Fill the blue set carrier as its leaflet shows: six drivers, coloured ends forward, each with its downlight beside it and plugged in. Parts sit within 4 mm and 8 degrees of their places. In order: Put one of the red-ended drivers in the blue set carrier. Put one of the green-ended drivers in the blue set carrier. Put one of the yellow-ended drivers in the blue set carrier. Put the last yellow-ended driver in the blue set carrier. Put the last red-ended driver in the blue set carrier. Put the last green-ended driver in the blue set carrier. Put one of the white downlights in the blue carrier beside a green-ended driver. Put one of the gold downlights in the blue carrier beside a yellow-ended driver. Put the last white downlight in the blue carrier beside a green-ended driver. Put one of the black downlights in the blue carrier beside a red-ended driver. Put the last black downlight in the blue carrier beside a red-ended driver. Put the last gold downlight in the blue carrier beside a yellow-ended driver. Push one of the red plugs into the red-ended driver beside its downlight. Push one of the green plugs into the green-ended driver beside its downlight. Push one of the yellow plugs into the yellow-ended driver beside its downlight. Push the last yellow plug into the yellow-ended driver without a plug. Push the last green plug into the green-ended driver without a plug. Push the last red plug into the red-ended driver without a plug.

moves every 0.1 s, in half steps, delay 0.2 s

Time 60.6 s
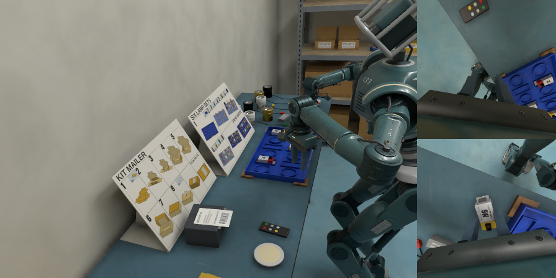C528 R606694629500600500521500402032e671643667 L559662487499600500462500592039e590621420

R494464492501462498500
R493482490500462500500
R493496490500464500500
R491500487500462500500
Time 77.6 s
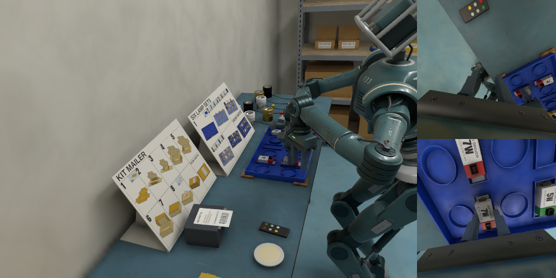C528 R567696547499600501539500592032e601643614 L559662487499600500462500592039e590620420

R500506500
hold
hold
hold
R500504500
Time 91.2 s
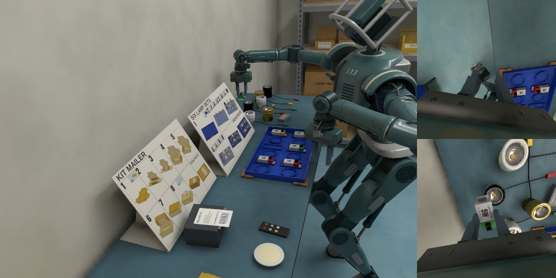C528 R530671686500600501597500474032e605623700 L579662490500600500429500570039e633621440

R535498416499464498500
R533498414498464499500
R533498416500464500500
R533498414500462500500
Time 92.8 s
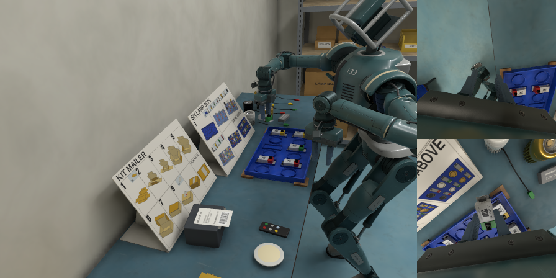C528 R551676615500600501567499574032e582628681 L579662490500600500429500570039e633621440

R507518417500464500500e459504438
R508526427498470499500
R506534441498478499500
R506546458499486502500
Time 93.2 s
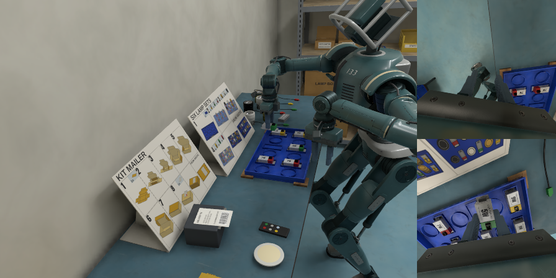C528 R553681598500600501546499589032e574630668 L579662490500600500429500571039e633621440

R504552470499494502500
R501544484
R499530489
R500516494
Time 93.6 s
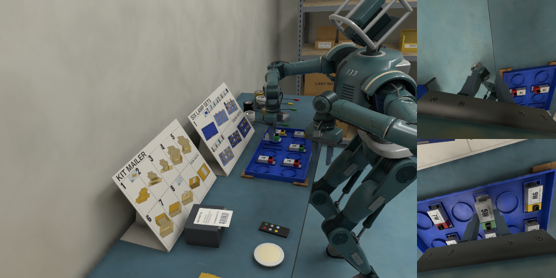C528 R554690589500600501538500592032e572635662 L579662490499600500429500570039e633621440

hold
hold
hold
hold
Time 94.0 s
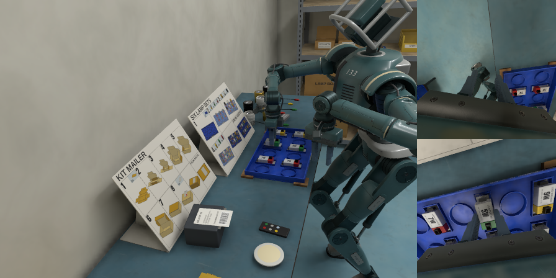C528 R554693588499600500538500592032e572636661 L579662490500600500429500571039e633621440

R500502500
R500508500
R498512499501500498500
R498514499
R500516500
R500514500
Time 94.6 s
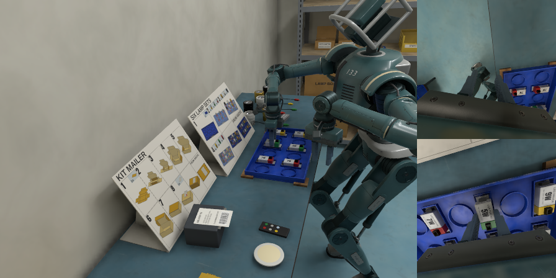C528 R554695588500600501539499592032e572637661 L579662490500600500429500570039e633621440

R500510500
R500506500
R500504500
hold
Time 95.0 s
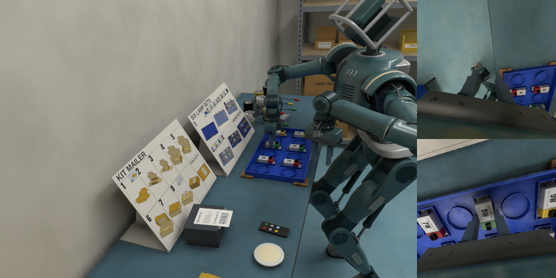C528 R554698588500600501538499592032e572638660 L579662490500600500429500570039e633621440

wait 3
R500502500500500500515
R500502500500500500507
hold
hold
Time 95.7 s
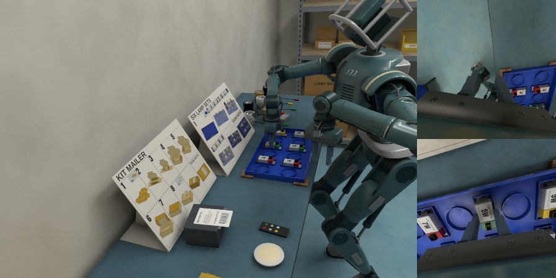C528 R554698588500600500538499592041e572638660 L579662490500600500429500570039e633621440

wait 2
R500486500
R500468500
R499446502500502500500
R502432507500506500505
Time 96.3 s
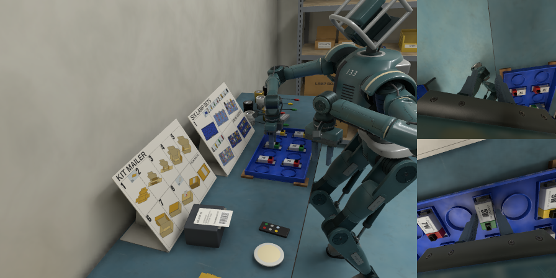C528 R554697588500600500538499592039e572638660 L579662490500600500429500570039e633621440

R504440522500516500500
R505456535500526500507
R506468545500532500500
R506474550500536500505
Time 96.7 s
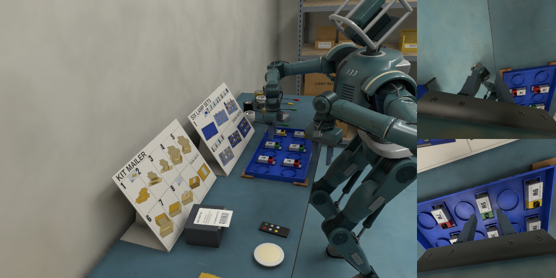C528 R554684591500600500546500589048e573631665 L579662490500600500429500570039e633621440

R508476552500536500500
R506476550500536500505
R506476550501538498500
R506476550501538498505
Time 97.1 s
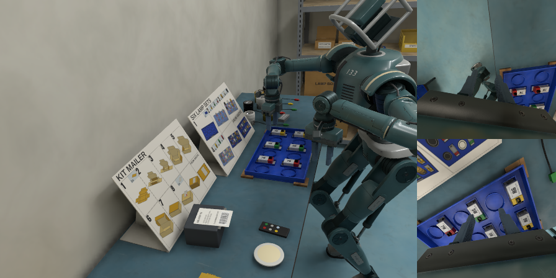C528 R556678602500600500567500574058e578629675 L579662490500600500429500570039e633621440

R508476552500538500500
R508476552502536501505
R506476552502536501500
R506478550500534500500
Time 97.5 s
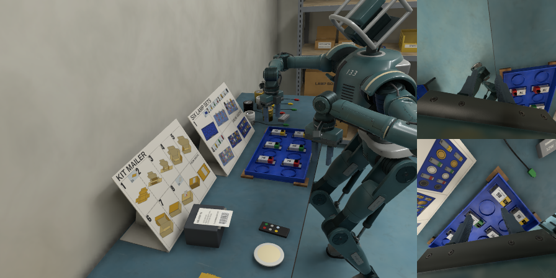C528 R557673612500600500585500553068e584626683 L579662490500600500429500570039e633621440

R505482539500528500500
R505488526500518500500
R502494513500510500500
R501498504501502498504
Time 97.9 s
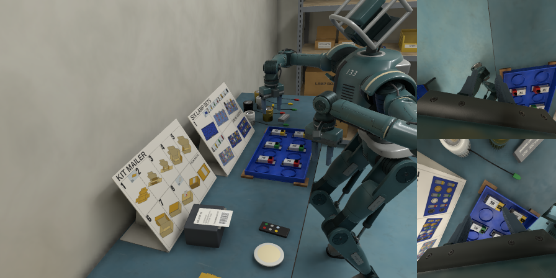C528 R558669621500600500595500532069e590625689 L579662490500600500429500570039e633621440

hold
R498502499500500500500
R500502500
hold
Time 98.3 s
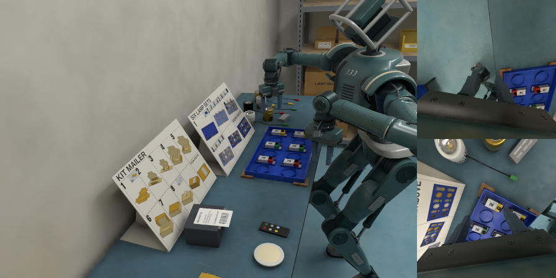C528 R559668623500600500595500530073e590624690 L579662490500600500429500570039e633621440

hold
hold
R500500500500500500503 B498500505
B493499519
R500498500500500500495 B486497537
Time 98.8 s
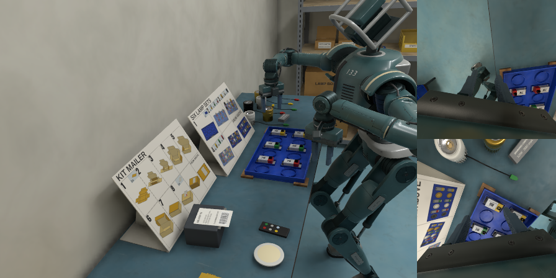C528 R559668622500600500595500530075e590625690 L579662490500600500429500570039e633621440

B480495551
B478494558
B479495555
B484496543
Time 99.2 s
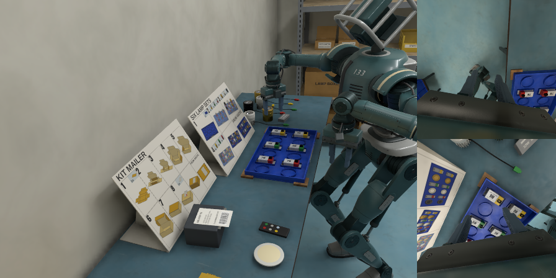C528 R560668613500600500591500540070e585624685 L595662483500600500421500562039e650621440

B491498524
hold
R498502499
hold
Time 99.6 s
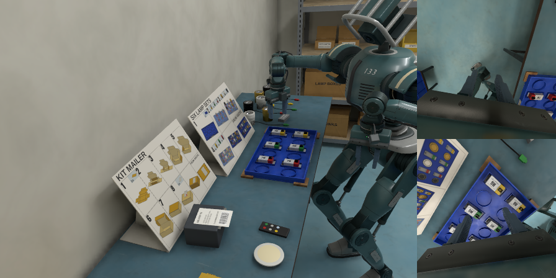C528 R563668604500600500587500550070e578624676 L612662479499600500415500553039e675621443

hold
hold
R499500518500506500500
R498502543500512500504
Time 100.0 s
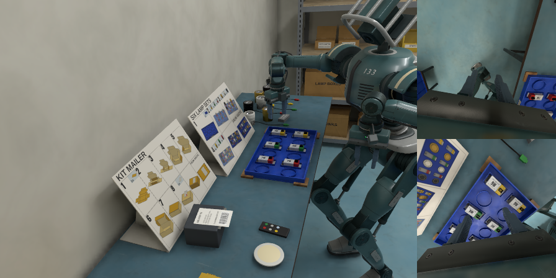C528 R562668604500600500587500550070e578625677 L611662479500600500415500553039e674621442

R497504576500518500500
R497504597500524500500
R496504607500528500500
R496504609500530500500
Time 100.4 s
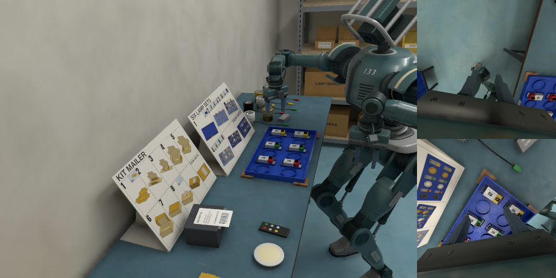C528 R561669618500600500592500538074e588624688 L611662479500600500415500553039e674621442

R495506611500530500500
R497506612500528500500
R496506613502528501500
R495506611502530499504
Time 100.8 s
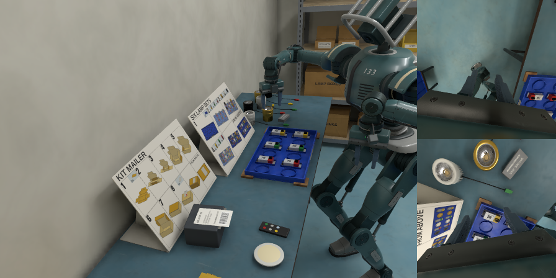C528 R561670641500600499598500518074e607622701 L611662479500600500415500553039e675621442

R495506611501530498500
R496506613500530500500
R496506613502530501500
R497504612502530501500
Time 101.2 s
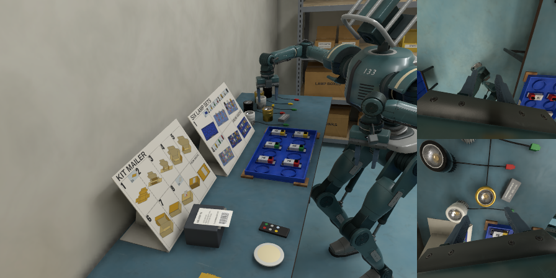C528 R560671662501600500600499499078e619620706 L611662479500600500415500553039e675621442

R496504613500528500500e541496508
R497506612500528500500
R496506609502528501500
R496510601502526501500
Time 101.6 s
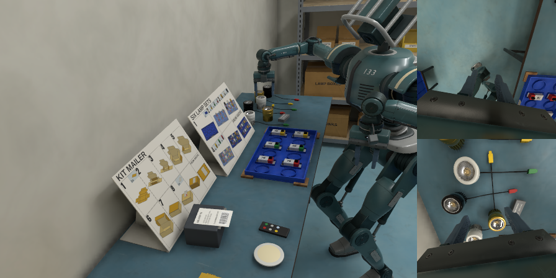C528 R559672686500600499597499478078e630618708 L611662479500600500415500553039e674621442

R494522577502518501500
R495532553502510501500
R496530530
R498522514
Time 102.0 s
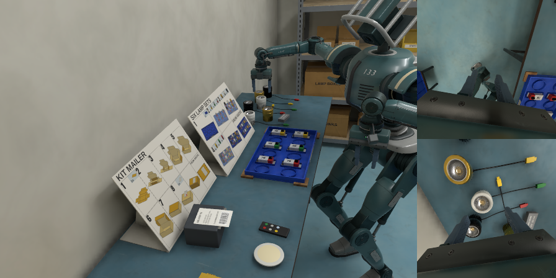C528 R558677706500600500592500462078e633617708 L611662479500600500415500553039e674622442

R499514504
R500506500500500500500
hold
R500500500
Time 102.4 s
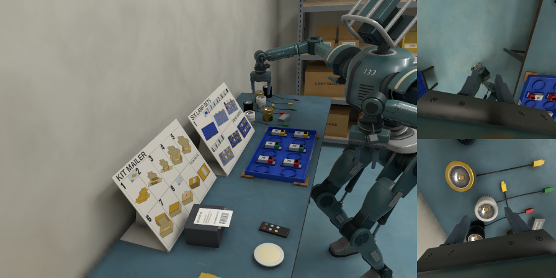C528 R558680708500600500592500461078e632617708 L611662479500600500415500553039e674622442

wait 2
R498506499
R498516499500500500503
R498528499
R501536498500500500496
R499540498
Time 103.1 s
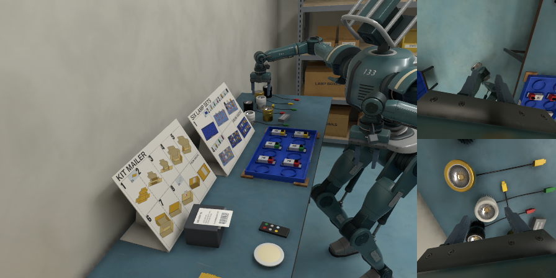C528 R557682708500600500592500461081e632617708 L611662479500600500415500553039e674622442

R499540498
R498530499
R498518499
R500510500
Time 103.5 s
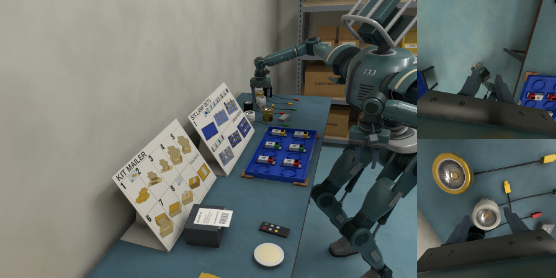C528 R557690708500600500592500461075e630618708 L611662479500600500415500553039e674622442

hold
hold
hold
R500498500500500500495
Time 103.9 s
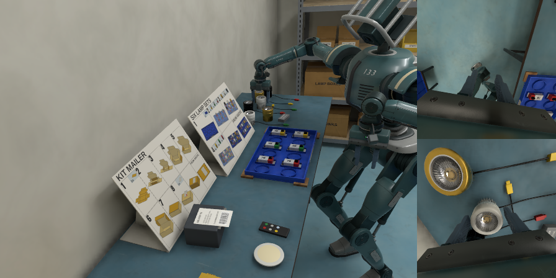C528 R557692708500600500592500461075e630618708 L611662479500600500415500553039e674622442

hold
hold
R500500500500500500495
hold
R500500500500500500495
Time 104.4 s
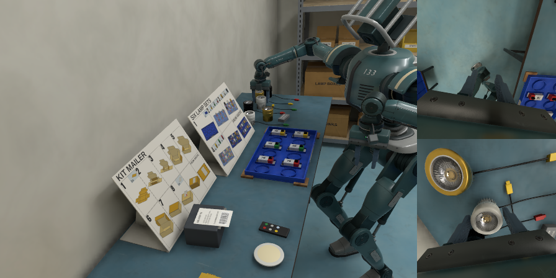C528 R557692708500600500592500461065e630618708 L611662479500600500415500553039e674622442

hold
R500500500500500500495
hold
hold
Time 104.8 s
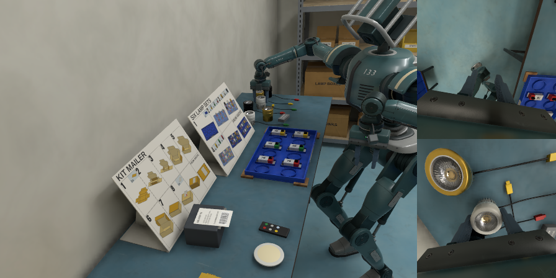C528 R557692708500600500592500461059e630618708 L611662479500600500415500553039e674622442

hold
R500500500500500500495
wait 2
R502490499
R507476496
R512458493
R517442492e528498504
R524432488
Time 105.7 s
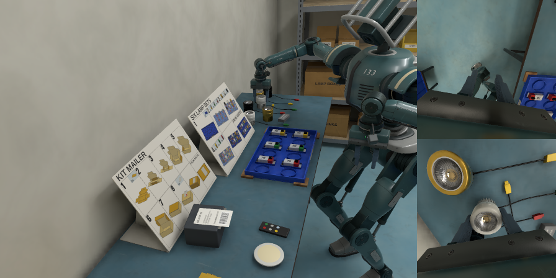C528 R558689707500600500592500461058e632617708 L611662479500600500415500553039e674622442

R531430486
R535430485
R538428484
R543428481e537500500
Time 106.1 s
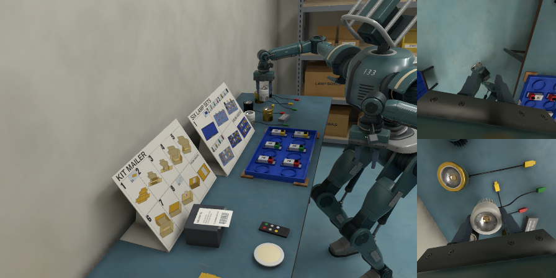C528 R564675705500600501592500461058e640616709 L611662479500600500415500553039e674622442

R545430480
R547434480
R550436479
R548434478e533486495
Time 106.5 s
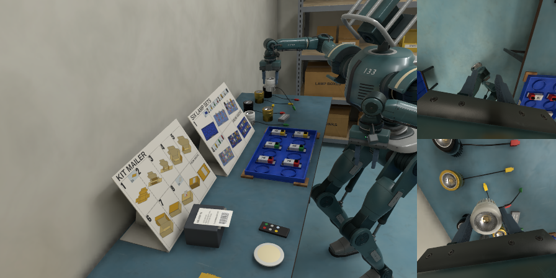C528 R573660701500600501592500461058e648615709 L611662479500600500415500553039e675621442

R543432481e529472494
R534428485e519462493
R522428490e510458493
R512444493e504462493
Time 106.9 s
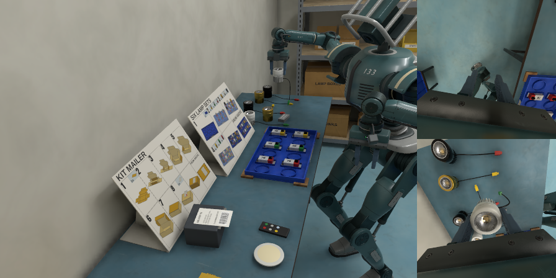C528 R583645697500600501592500461058e654610707 L611662479500600500415500553039e675620442

R506462495e504468493
R502480499e504474493
hold
Re506484495
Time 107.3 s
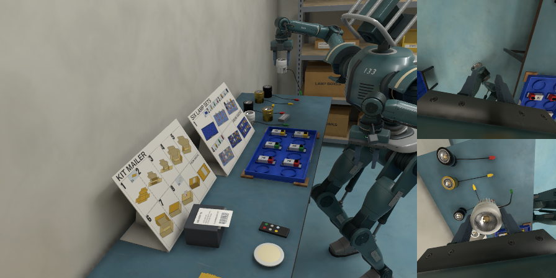C528 R585635695500600500592500461058e655604706 L611662479500600500415500553039e675621442

hold
hold
Re503494497
hold
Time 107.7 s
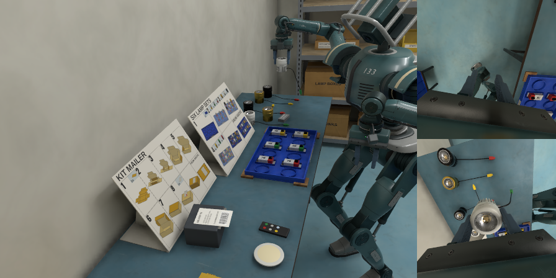C528 R585634695500600500592500461058e656601705 L611662479500600500415500553039e675621442

hold
hold
hold
hold
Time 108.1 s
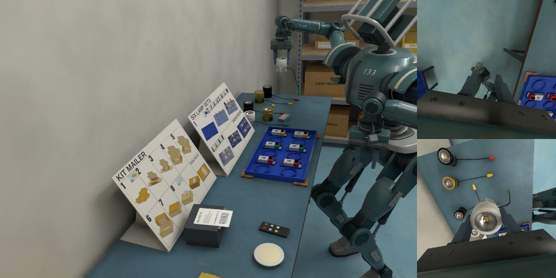C528 R585634695500600500592500461058e656600705 L611662479500600500415500553039e674621442

hold
hold
hold
hold
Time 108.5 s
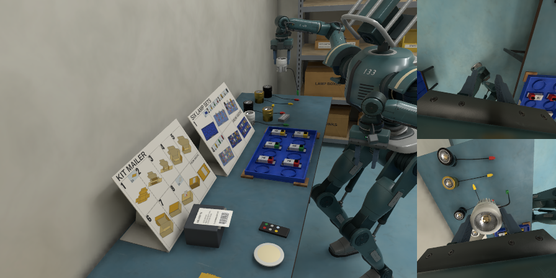C528 R585634695500600500592500461058e657600705 L611662479500600500415500553039e674621442

hold
hold
hold
hold
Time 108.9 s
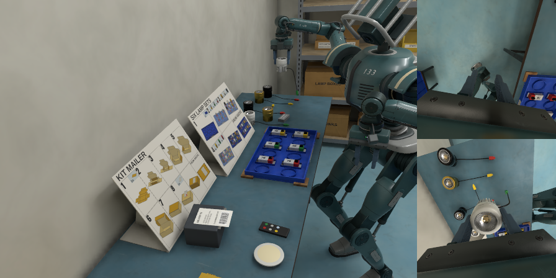C528 R585634695500600500592500461058e657600705 L611662479500600500415500553039e674621442

hold
hold
R500500500e502496501 L500496500e500494500
Re504490501 L500488500e500486500
Re506482500 L500480500e500478500
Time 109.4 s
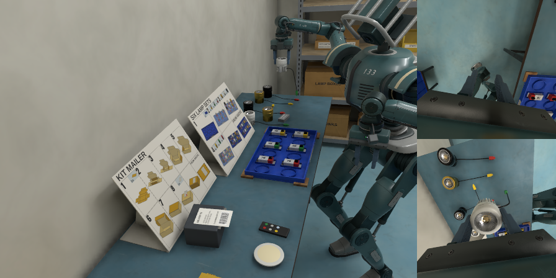C528 R585634695500600500592500461058e657600705 L611662479500600500415500553039e674621442

Re507476498 L500474500e500474500
Re509470498 L500468500e500470500
Re508466500 L500464500e500464500
Re508462500 L500462500e502458501
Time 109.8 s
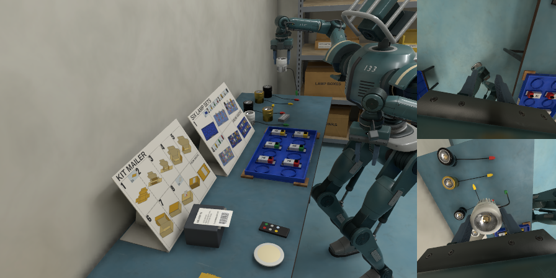C528 R585634695500600500592500461058e658595705 L611657479499600500415500553039e674616442

Re506460500 L500460500e502456501
Re506462500 L500462500e502460501
Re504464499 L500464500e500464500
Re504468499 L500466500e500466500
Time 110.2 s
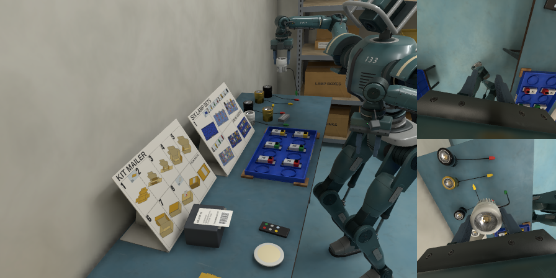C528 R585634695500600500592500461058e659587705 L611649479500600500415500553039e674607442

Re502474499 L500472500e500472500
R500498500e502480501 L500478500e500478500
L500486500
hold
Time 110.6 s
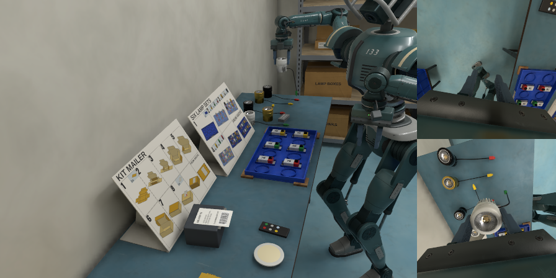C528 R585634695500600500592500461058e660581704 L611642479500600500415500553039e674601442

L500498500
hold
hold
hold
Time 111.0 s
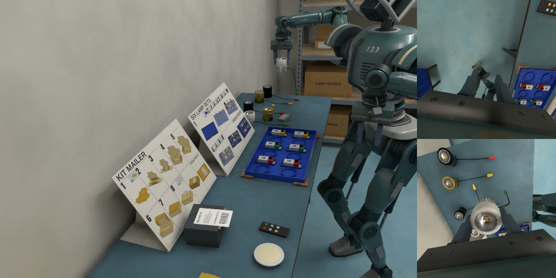C528 R585634695500600500592500461058e660581705 L611641479500600500415500553039e674600442

R499498496
R497500489
R495500476
R492500464
R487500452
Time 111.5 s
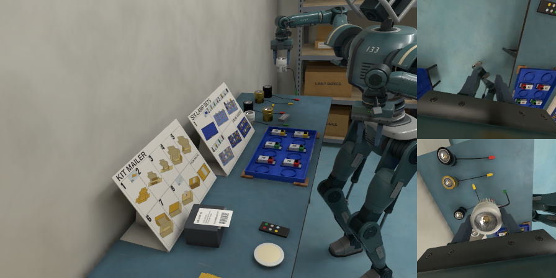C528 R585634694500600500592500461058e659581705 L611641479500600500415500553039e674600442

R484502441
R481502430
R481502422
R478502417
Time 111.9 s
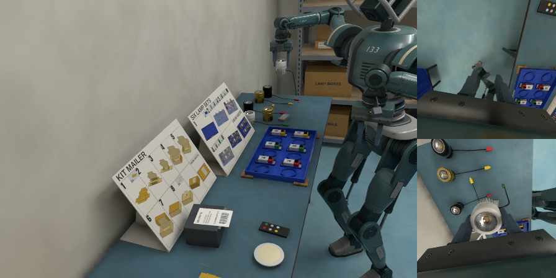C528 R582635683500600501592500461058e652582706 L611641479500600500415500553039e674600442

R479504415
R479504415
R483502416
R487502415
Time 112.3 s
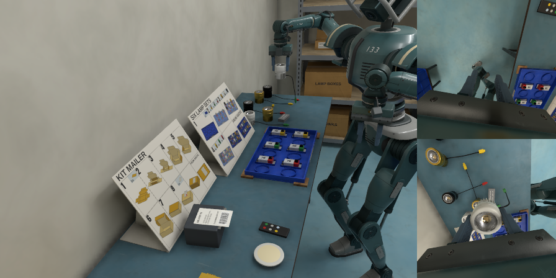C528 R577635665500600501592500461058e636588708 L611641479500600500415500553039e674600442

R489504414
R494504413
R498502412e400556463
R503502411
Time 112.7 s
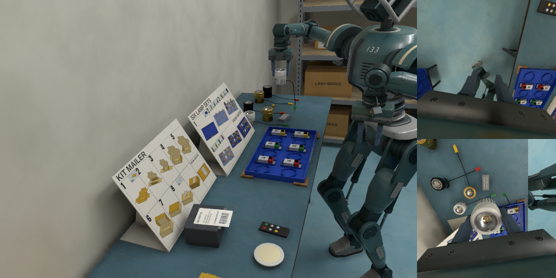C528 R574636647500600500592500461058e615601704 L611641479500600500415500553039e674600442

R503502409e405536446
R505504410e413514442
R505502412e421492442
R505500410e426478439
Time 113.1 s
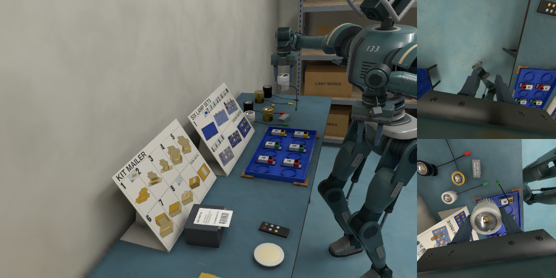C528 R575637630500600500592500461058e600608696 L611641479500600500415500553039e674600442

R505500412e433468437
R505502412e438466432
R505504412e443466430
R505502412
